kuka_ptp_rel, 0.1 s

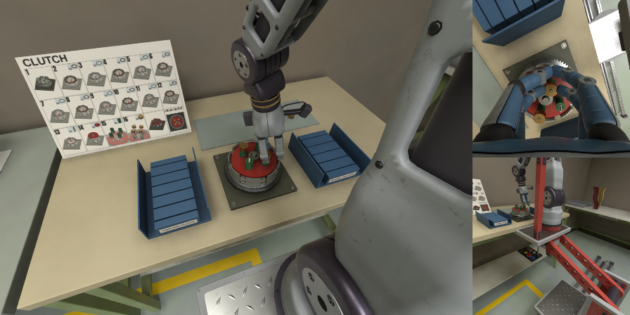R joints -1 6 138 -18 43 -141, 599 -44 976, -9 -21 -97, -92 40 0, 0, tips 18 -3 146, 18 6 146, -18 16 145, -18 -17 146. Torso joints 406. Base. Head -19 49. Camera 287 165 1374, 62 -21 -76, -32 -95 0

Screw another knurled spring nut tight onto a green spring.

PTP_REL {A1 0.47, A2 0.44, A3 -0.56, A4 1.60, A5 1.11, A6 5.48}
